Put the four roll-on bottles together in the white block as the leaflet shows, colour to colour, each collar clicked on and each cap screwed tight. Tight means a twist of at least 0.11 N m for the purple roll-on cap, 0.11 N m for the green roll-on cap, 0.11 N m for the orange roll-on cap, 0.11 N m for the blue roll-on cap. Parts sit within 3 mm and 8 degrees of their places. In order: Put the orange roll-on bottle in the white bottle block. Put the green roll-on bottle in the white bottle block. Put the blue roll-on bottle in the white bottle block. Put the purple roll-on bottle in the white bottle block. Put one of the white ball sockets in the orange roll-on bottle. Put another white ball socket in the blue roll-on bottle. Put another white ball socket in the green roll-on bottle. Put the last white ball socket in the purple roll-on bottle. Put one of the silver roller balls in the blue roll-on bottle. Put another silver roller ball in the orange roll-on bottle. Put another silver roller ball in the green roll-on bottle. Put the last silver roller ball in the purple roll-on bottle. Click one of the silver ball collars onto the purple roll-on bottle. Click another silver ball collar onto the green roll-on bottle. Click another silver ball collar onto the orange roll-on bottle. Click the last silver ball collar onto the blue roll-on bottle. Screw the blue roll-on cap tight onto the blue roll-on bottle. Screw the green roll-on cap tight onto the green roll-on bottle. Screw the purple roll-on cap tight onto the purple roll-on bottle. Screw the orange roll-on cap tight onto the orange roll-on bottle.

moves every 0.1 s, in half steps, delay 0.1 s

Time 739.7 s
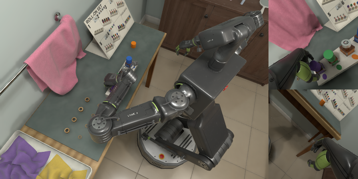C560 R606777491500600500403500525033t515523624i523571625m506571625r490541566l479539560e681676473 L483734389500600502593500463036t515488625i515418625m506456574r490460566l479461560e477675308

L499496498498444501500
hold
L501500496498496499500
hold
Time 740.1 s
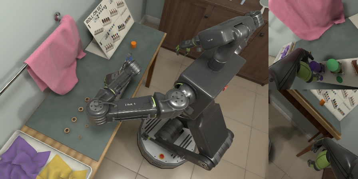C560 R606777491500600500403500525033t515523624i523571625m506571625r490541566l479539560e681676473 L482734389499600501600501503036t515488625i515418625m506456574r490460566l479461560e474674322

hold
L498500499498500499500t500496500i500505500
hold
L501498498t500496500i500505500
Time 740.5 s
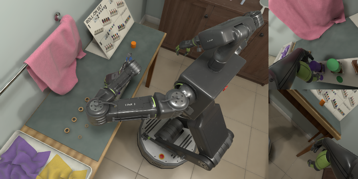C560 R606777491500600500403500525033t515523624i523571625m506571625r490541566l479539560e681676473 L482734389500600500600500504035t515487625i515419625m506456574r490460566l479461560e474674322

Lt500496500i500505500
Lt500496500i500505500
Lt500496500i500505500
Lt500495500i500505500
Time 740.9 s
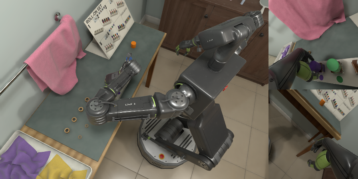C560 R606777491500600500403500525033t515523624i523571625m506571625r490541566l479539560e681676473 L482734389500600500600500504026t515482625i515426625m506456574r490460566l479461560e474674323

Lt500495500i500505500
Lt500495500i500505500
Lt500498500i500505500
Lt500495499i500504499
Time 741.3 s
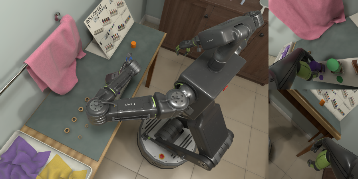C560 R606777491500600500403500525033t515523624i523571625m506571625r490541566l479539560e681676473 L482734389500600500600500504019t515478625i515431626m506456574r490460566l479461560e474674323

Lt501490498i501509498m500500498r500499498l500499498
Lt501484496i501514496m500500497r500500497l501500497
Ll501499497
Lt501484496i502515496m500500497r500500497l501499497
Lm500500497r500500497
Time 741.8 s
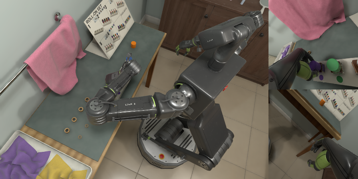C560 R606777491500600500403500525033t515523624i523571625m506571625r490541566l479539560e681676473 L482734389500600500600500504017t515476624i515431625m506456571r490460563l479461557e474674323

L499498498500502500500m500500497l500500498
L499500498500516500500m500500497r500500497l500500498
L501500498500530500500
L501500498500538500500m500500497r500499497l500499498
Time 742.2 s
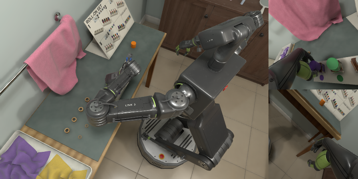C560 R606777491500600500403500525033t515523624i523571625m506571625r490541566l479539560e681676473 L482734389500600500600500496017t515475624i516431625m506456567r490460560l479460554e474674321

L499500498500540500500
L501500498501538498500m500500497r500499498l500499498
L501502498501538498500
L498500499502538501500
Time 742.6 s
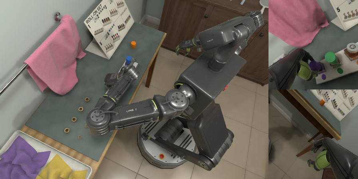C560 R606777491500600500403500525033t515523624i523571625m506571625r490541566l479539560e681676473 L482734389500600500595500467017t515476624i515431625m506456564r490459557l479459552e476674312

L501500498502538501500m500499499r499499499l500499499
L501502498500538500500
L498500499500538500500
L498500499501538498500
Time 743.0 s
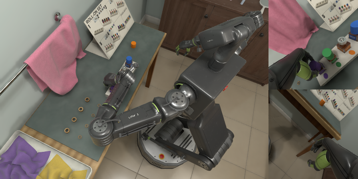C560 R606777491500600500403500525033t515523624i523571625m506571625r490541566l479539560e681676473 L482734389500600500581500442017t515476624i515431625m506455563r490458556l478458551e479674302

L500500500501538498500
L500500500500538500500
L498500499500538500500
L499500498500538500500
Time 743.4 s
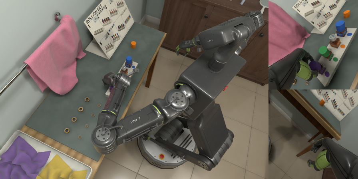C560 R606777491500600500403500525033t515523624i523571625m506571625r490541566l479539560e681676473 L483734389500600499561500421018t515476624i515431625m506455563r490458556l478458551e483675295

L499500498500540500500
L500500500501540498500
L500502500501538498500
L498500499502538501500
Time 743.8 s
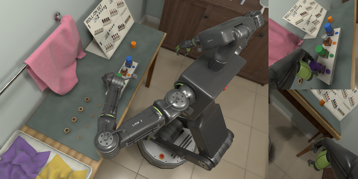C560 R606777491500600500403500525033t515523624i523571625m506571625r490541566l479539560e681676473 L483734389500600499536499407018t515476624i515431625m506455563r490458556l478458551e486675291

L499500498500538500500
L500502500500538500500
L500502500500538500500
L500500500500540500500
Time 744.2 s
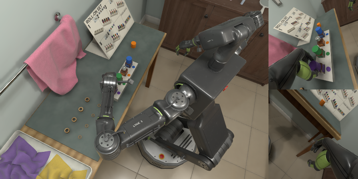C560 R606777491500600500403500525033t515523624i523571625m506571625r490541566l479539560e681676473 L483734389500600500508500400018t515476624i516431625m506455563r490458556l478458551e486675290

L500500500500540500500
L498500499500538500500
L498502499500538500500
L500502500500540500500
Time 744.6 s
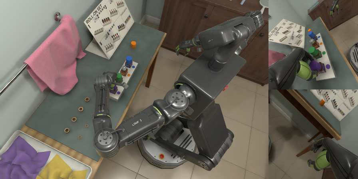C560 R606777491500600500403500525033t515523624i523571625m506571625r490541566l479539560e681676473 L482734389500600500479500402017t516476624i516431625m506455563r490458556l478458551e485675292

L500500500500540500500
L498500499500538500500
L500500500500538500500
L500500500500538500500
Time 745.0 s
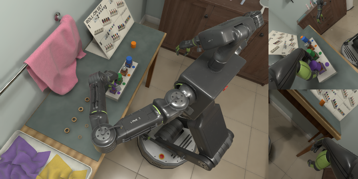C560 R606777491500600500403500525033t515523624i523571625m506571625r490541566l479539560e681676473 L482734389500600500452500412017t516476624i516431625m506455563r490458556l478458551e483675296

L500502500500540500500
L498502499499540502500
L498500499499538502500
L500500500500538500500
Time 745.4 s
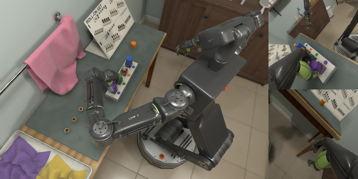C560 R606777491500600500403500525033t515523624i523571625m506571625r490541566l479539560e681676473 L482734389500600500429500430017t516476624i516431625m506455563r490458556l478458551e480676302

L500500500500538500500
L501500498498538499500
L501500498498538499500t499485496i502515496r500499499
L500500500500538500500
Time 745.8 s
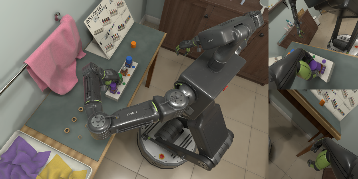C560 R606777491500600500403500525033t515523624i523571625m506571625r490541566l479539560e681676473 L483734389500600500412500453017t516476624i516431625m506455563r490458556l478458551e477677309

L500500500500538500500
L498500499500538500500
L500500500500538500500
L500500500499538502500
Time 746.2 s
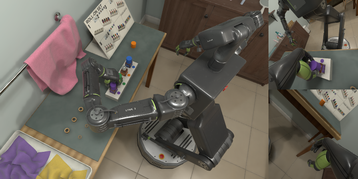C560 R606777491500600500403500525033t515523624i523571625m506571625r490541566l479539560e681676473 L482734389501600500402501480017t515476624i516431625m506455563r490457556l478458551e475678316

L501500498499538502500
L500500500500538500500
L500500500500538500500
L501500498500538500500
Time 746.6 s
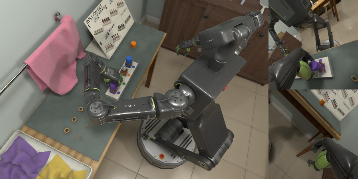C560 R606777491500600500403500525033t515523624i523571625m506571625r490541566l479539560e681676473 L483734389500600500400500509017t515476624i516431625m506455563r490457556l478458551e474678323

L499502498500538500500
L500500500499538502500
L500500500499538502500
L500500500500538500500
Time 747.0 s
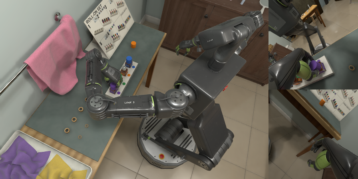C560 R606777491500600500403500525033t515523624i523571625m506571625r490541566l479539560e681676473 L483734389500600500407500537017t516475624i516431625m506455563r490457556l478458551e473679329

L501500498500538500500
L499500498500528500500
L501498498500486500500
Lt496486497i502516496
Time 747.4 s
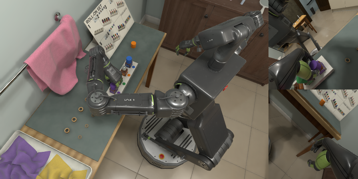C560 R606777491500600500403500525033t515523624i523571625m506571625r490541566l479539560e681676473 L483735389500600500417500555017t518475624i515431625m506455563r490457556l478458551e473679334

hold
hold
hold
L500500500500508500500
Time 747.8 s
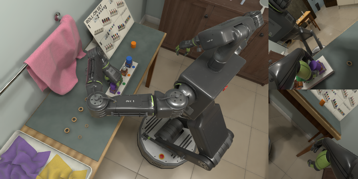C560 R606777491500600500403500525033t515523624i523571625m506571625r490541566l479539560e681676473 L483734389500600500412500547018t515476624i515431625m506455563r490457556l478458551e473679332

L500500500500516500500
L500500500500518500500
L500500500500518500500
L499500498500514500500
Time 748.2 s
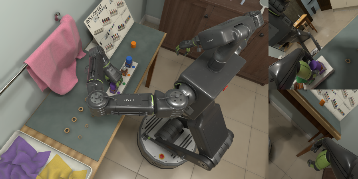C560 R606777491500600500403500525033t515523624i523571625m506571625r490541566l479539560e681676473 L483734389501600500417501556017t517475625i514431625m506455563r490457556l478458551e473679334

L499500498500510500500e499490504
L501498498500496500500t495486497e501500498
hold
hold
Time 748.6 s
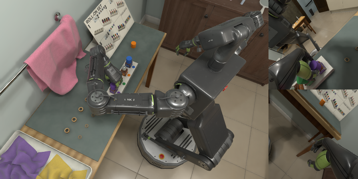C560 R606777491500600500403500525033t515523624i523571625m506571625r490541566l479539560e681676472 L483734389501600500418501558018t517476625i515431625m506455563r490457556l478458551e473679335

hold
hold
hold
L500500500500506500500
